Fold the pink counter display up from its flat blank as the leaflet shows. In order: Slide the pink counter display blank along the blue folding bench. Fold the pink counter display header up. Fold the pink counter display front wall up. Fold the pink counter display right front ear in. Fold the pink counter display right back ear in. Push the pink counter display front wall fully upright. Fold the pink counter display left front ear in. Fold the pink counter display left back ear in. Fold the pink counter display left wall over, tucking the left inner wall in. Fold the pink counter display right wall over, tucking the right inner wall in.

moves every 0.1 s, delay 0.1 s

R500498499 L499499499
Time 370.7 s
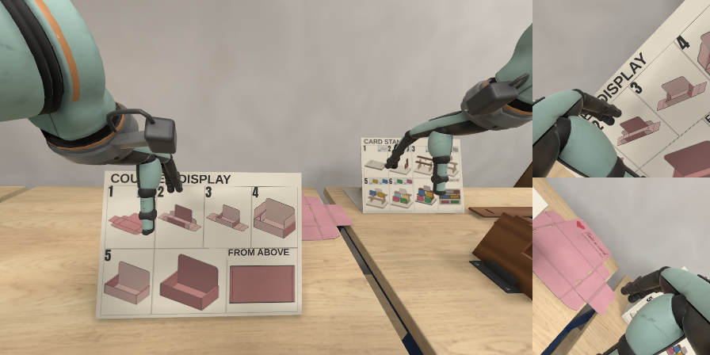C526 R561533325500600500489500599081t513490603i518589604m503590605e616515254 L460540309500600500511500401081t513510603i518411604m503410605e393515263 E494512

E503511
R499499498 E509536
L500498498 E516566
E521586
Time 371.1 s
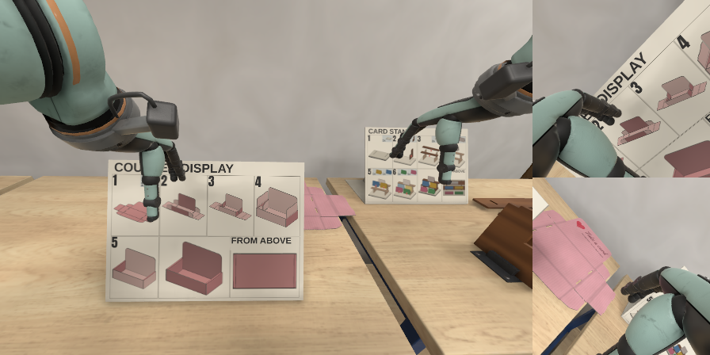C533 R564531323500600500492500600081t513490603i518589604m503590605e616513252 L462538311500600500508500400081t513510603i518411604m503410605e394513266 E496519

E520585
E515562
hold
hold
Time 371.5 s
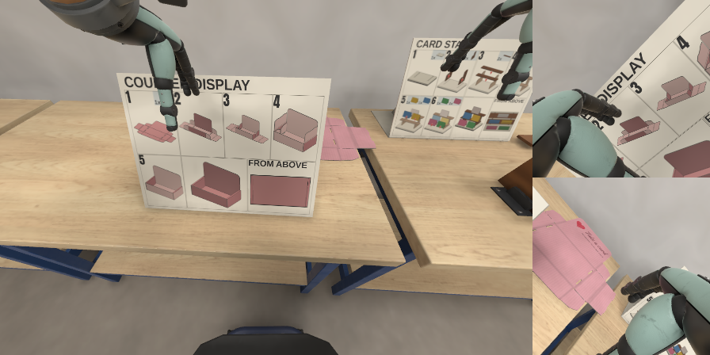C550 R569526321500600500499500600081t513490603i518589604m503590605e617508246 L467533315500600500502500400081t513510603i518411604m503410605e396508275 E500536

hold
hold
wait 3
E512499
E539497
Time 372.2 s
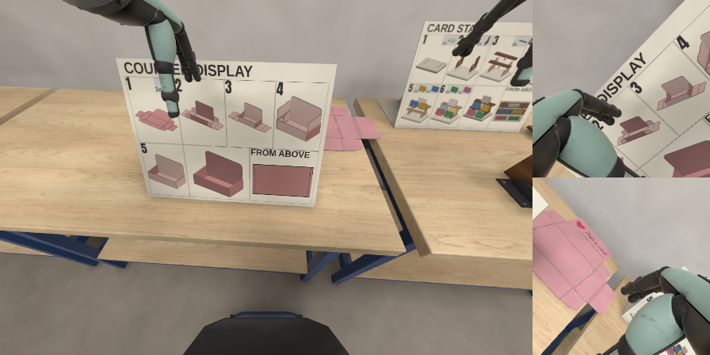C551 R570525321500600500499500600081t513490603i518589604m503590605e617508245 L468533316500600500501500400081t513510603i518411604m503410605e397507277 E500537

E572495
E600493
E611492
E604492
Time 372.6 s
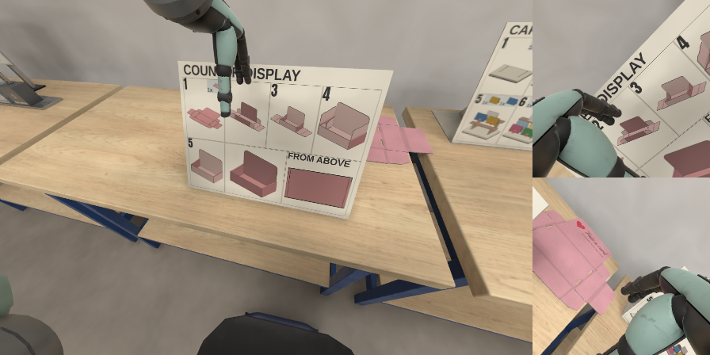C550 R589526300500600500523500597081t513490603i518589604m503590605e617508216 L489533320500600500477500403081t513510603i518411604m503410605e410507299 E514536

E578494
hold
hold
hold
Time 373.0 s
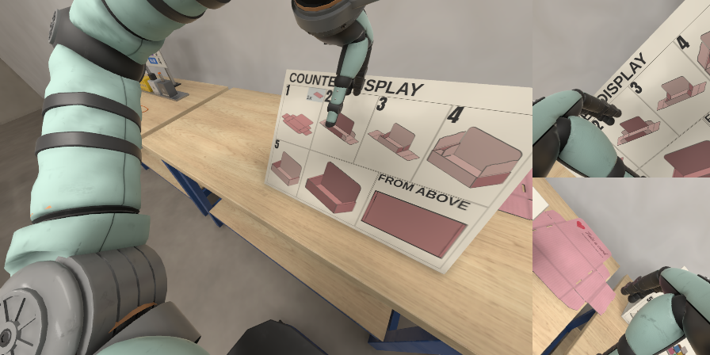C545 R608526262500600500557500582081t513490603i518589604m503590605e603509174 L521534317500600500443500418081t513510603i518411604m503410605e440508325 E536535

hold
hold
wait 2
E493500
E470502
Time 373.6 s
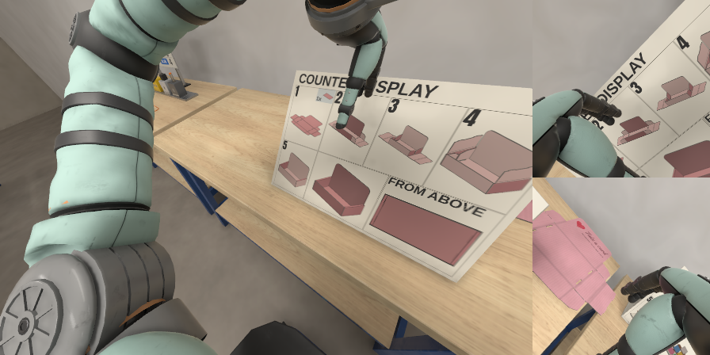C545 R608527260500600500559500581081t513490603i518589604m503590605e602509171 L523534316500600500441500419081t513510603i518411604m503410605e442508327 E537534

E438505
E407507
E390508
E391508
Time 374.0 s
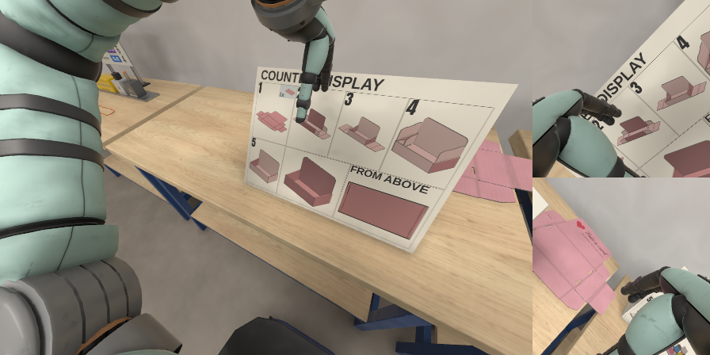C548 R600526283500600500540500591081t513490603i518589604m503590605e612508195 L505533320500600500460500408081t513510603i518411604m503410605e424508313 E525535

E413507
E447504
hold
hold
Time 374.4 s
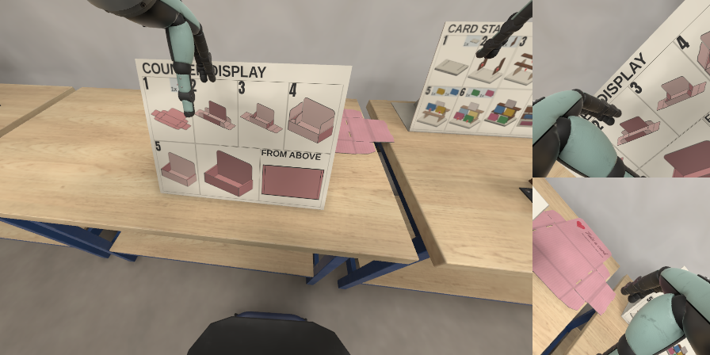C551 R573525319500600500502500600081t513490603i518589604m503590605e618508242 L470533317500600500498500400081t513510603i518411604m503410605e398507279 E502537

hold
hold
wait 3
R498499499500500501500
R494500499499499504500
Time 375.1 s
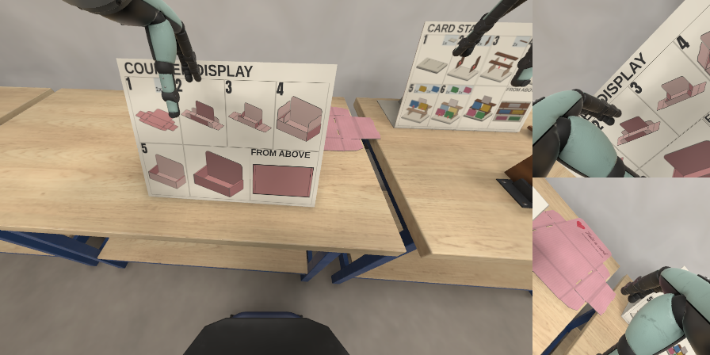C551 R570525321500600500499500600081t513490603i518589604m503590605e617508246 L468533316500600500501500400081t513510603i518411604m503410605e397507276 E500537

R489501499499498507500
R484502498498498511500
R479502498497498515500
R474500497496497520500
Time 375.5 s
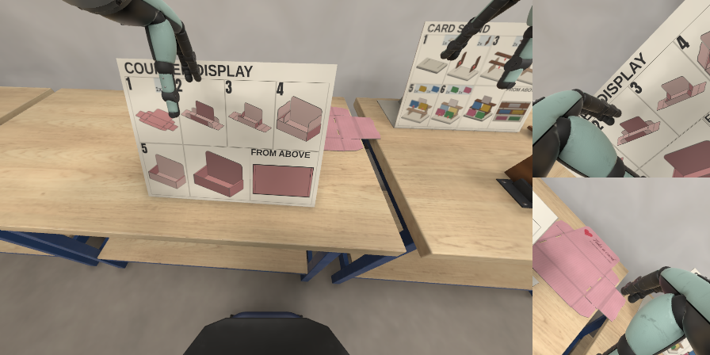C551 R564527321487599497497503600081t513490603i518589604m503590605e618509247 L468533316500600500501500400081t513510603i518411604m503410605e397507276 E500537

R470498496494498525500
R467495496493499529500
R466489495491500533500
R466482495489502537500
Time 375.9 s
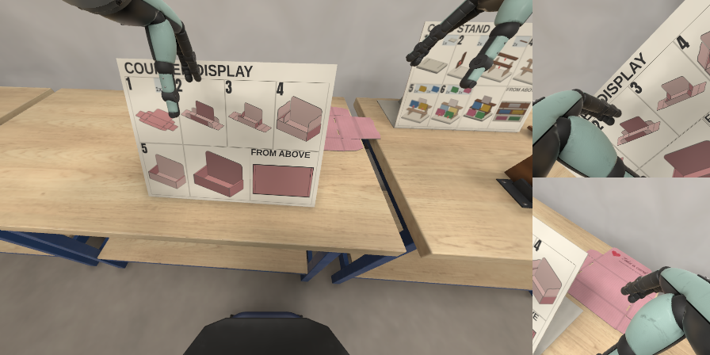C551 R552526319456589488492509599081t513490603i518589604m503590605e619511248 L468533316500600500501500400081t513510603i518411604m503410605e397507276 E500537

R468475497487504541500
R474467501484506545500
R483460506480509548500e505514504
R494456512477512550500e505515505
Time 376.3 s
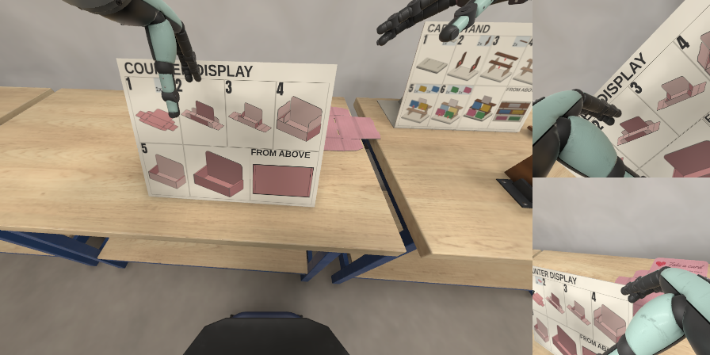C551 R537515318414546478488524596081t513490603i518589604m503590605e620514249 L468533316500600500501500400081t513510603i518411604m503410605e397507276 E500537

R507455519474514552500
R520457527470516553500
R533464534466517554500
R542476539463517554500
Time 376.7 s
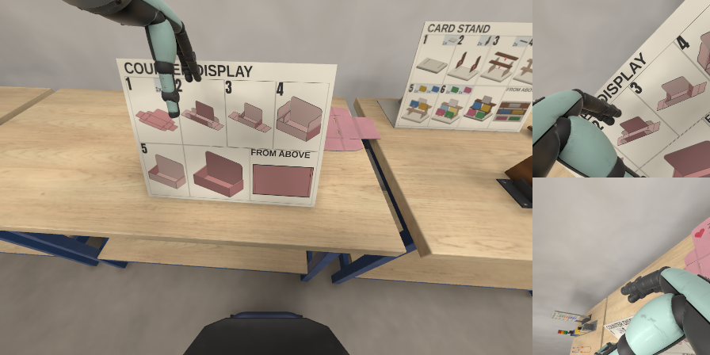C551 R541491330409458501476552582081t513490603i518589604m503590605e623520249 L468533316500600500501500400081t513510603i518411604m503410605e397507276 E500537

R545490542459516555500
R542505542454513557500
R533521539450508558500
R521535534448504560500
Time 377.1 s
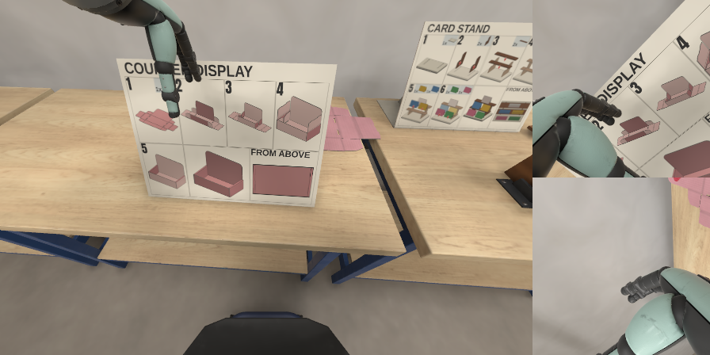C551 R561489350469425558440563549081t513490603i518589604m503590605e623525252 L468533316500600500501500400081t513510603i518411604m503410605e397507276 E500537

R509548528446503562500
R500559520445502561500e497520522
R496567510445503558500e498525520
R499572500445506554500e500529515 Le500502502
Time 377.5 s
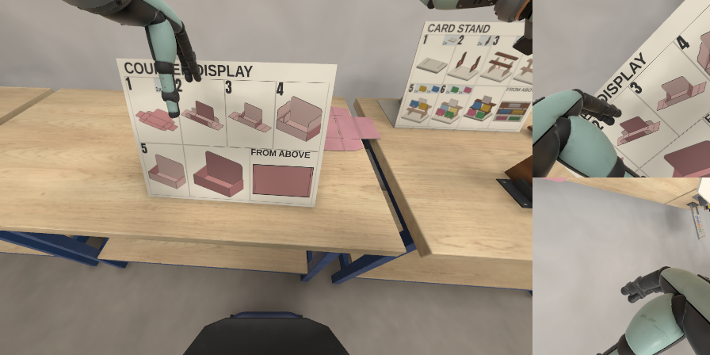C551 R566510362515479597404521519081t513490603i518589604m503590605e623531258 L468533316500600500501500400081t513510603i518411604m503410605e397507276 E500537

R505573492447509547500e501530509
R513570486451510537500e503529502
R519563482457511528500e504526497
R520554479464511522500e504523495
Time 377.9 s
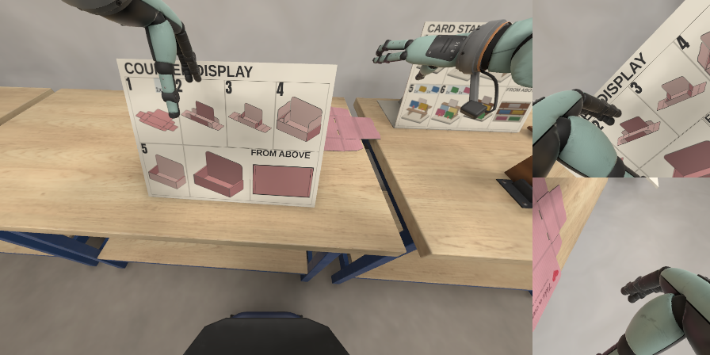C551 R569546359510564576411472536081t513490603i518589604m503590605e624543260 L468533316500600500501500400081t513510603i518411604m503410605e397507276 E500537

R519545478469510518500e504520493 L499499499
R517536479474508514500e503517493
R514528481478507511500e502512495
R510522483482505509500e502510495
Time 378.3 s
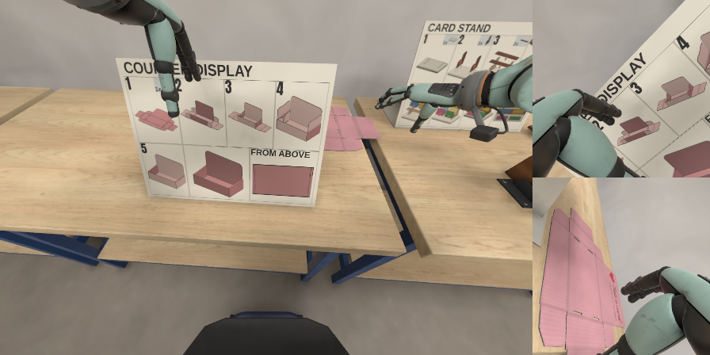C551 R577568349495593536427472562081t513490603i518589604m503590605e626552256 L468533316500600500501500400081t513510603i518411604m503410605e397507276 E500537

R507514486487504507500e501508497
R505508490492503504500e500507499
R502503494496501501500e499504502
R500500497498500500500e499501503
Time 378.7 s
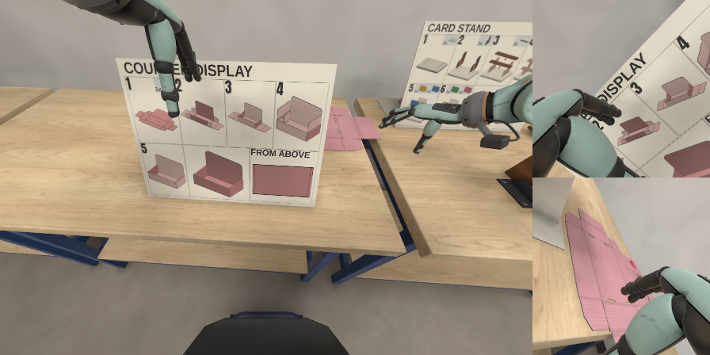C551 R580576342486598516434479572081t513490603i518589604m503590605e627555253 L468533316500600500501500400081t513510603i518411604m503410605e397507276 E500537

hold
hold
hold
hold
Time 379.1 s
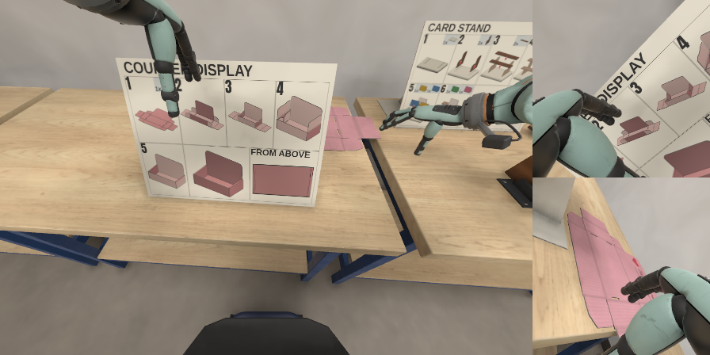C551 R580576342486598515434480573081t513490603i518589604m503590605e627554253 L468533316500600500501500400081t513510603i518411604m503410605e397507276 E500537

hold
R499497498
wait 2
R499498498
hold
R499498499
Rt504502501i500502499
Rt528520501i501511495m500507499
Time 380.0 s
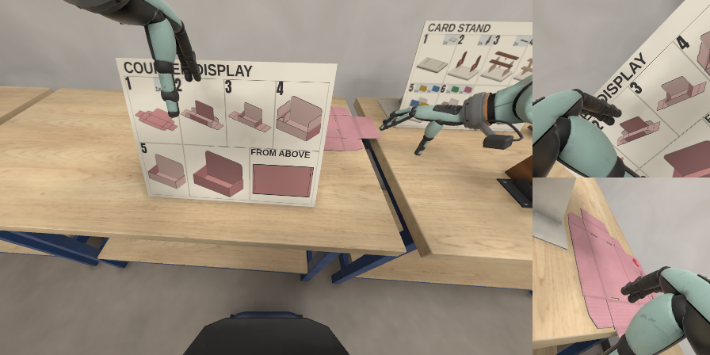C551 R580575342486598515434479573081t513490603i518589604m503590605e627554253 L468533316500600500501500400081t513510603i518411604m503410605e397507276 E500537

Rt548546491i503519490m500517496
Rt546568474i504528480m500532486
Rt515576461m500530483
Rt489559466m500517490
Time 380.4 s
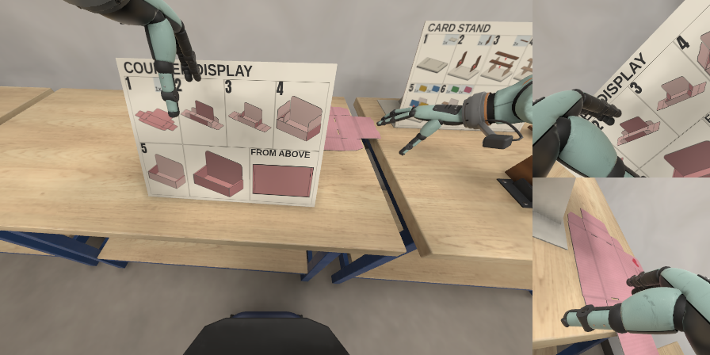C551 R580575342486598515434480573060t565539591i521610592m503614598e627554253 L468533316500600500501500400081t513510603i518411604m503410605e397507276 E500537

Rm500508493
Rt490513491i501504495m500505495
Rt495505497
R497505507t496503499
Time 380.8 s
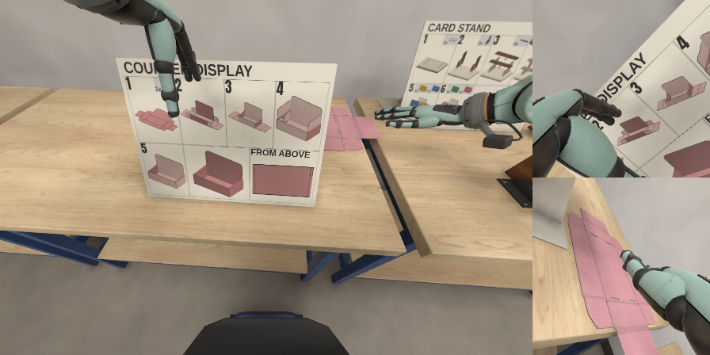C551 R580575342486598515434480573024t551584564i522616587m503626588e627554253 L468533316500600500501500400081t513510603i518411604m503410605e397507276 E500537

R494519522501500500500t496502500
R492528532501500501500t497501500
R491531536
R490531536
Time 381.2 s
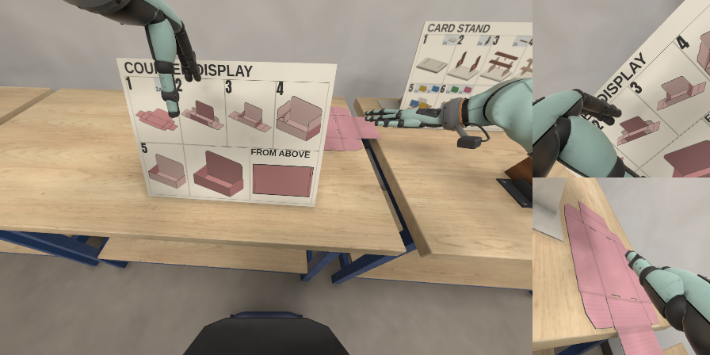C551 R578585353485598515434479572023t547587563i522617586m503629585e621564264 L468533316500600500501500400081t513510603i518411604m503410605e397507276 E500537

R490531534502501500500
R492534530
R493539524501501499500
R495536516500500498500
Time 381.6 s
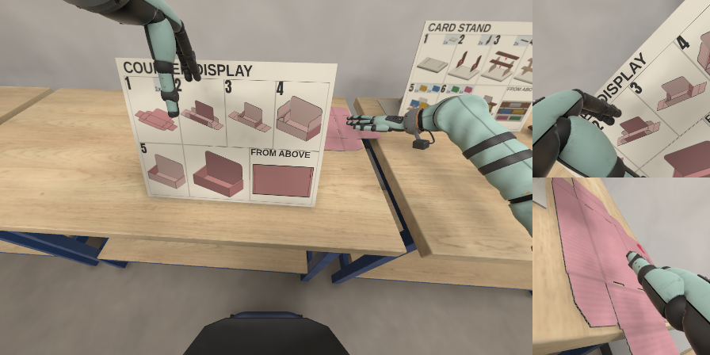C551 R575598366485598516435478572023t546587563i522617586m503629585e613572273 L468533316500600500501500400081t513510603i518411604m503410605e397507276 E500537

R497526507
R499514500i500503497
R500510498i500501499m500498502
Ri501500500
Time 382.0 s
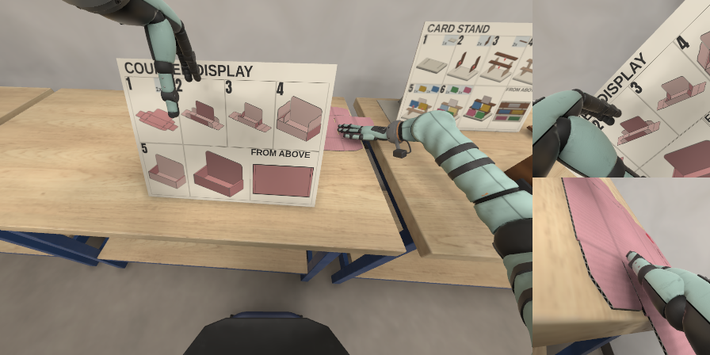C551 R574609371485597517435477572027t546587563i522622580m503632582e608578276 L468533316500600500501500400081t513510603i518411604m503410605e397507277 E500537

Ri501499501m501497504
R499504500i501499501m501494507
R492503500m501493508
R479503501i500498502m500493509
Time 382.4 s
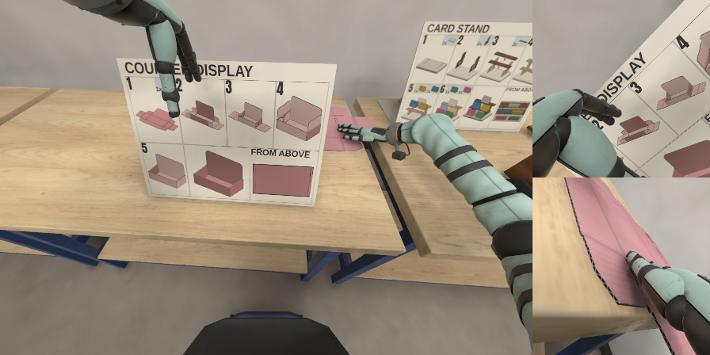C551 R574610371484597518435476572028t546587563i523623578m504633580e608579276 L468533316500600500501500400081t513510603i518411604m503410605e397507277 E500537

R469503502i500497502m501493509
R466504501i501497503m502492510
R466504501i502496503m502493509
R467504501i502496503m503492509
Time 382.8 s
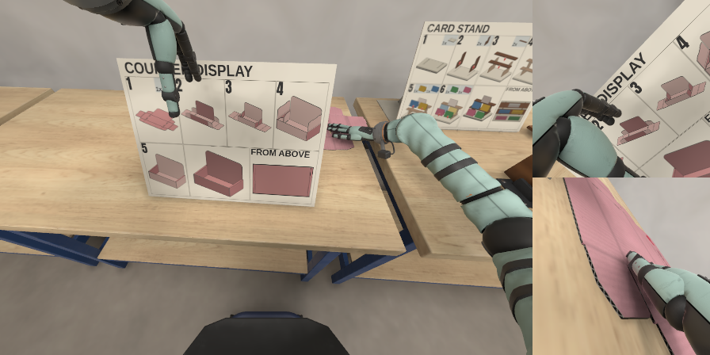C551 R561609372484597518435476572028t546587563i521623579m502632581e604579279 L468533316500600500501500400081t513510603i518411604m503410605e397507277 E500537

R466505501i503497502m503491510
R466505501i503497501m503490511
R466505501
R466505501i504498500m504490511
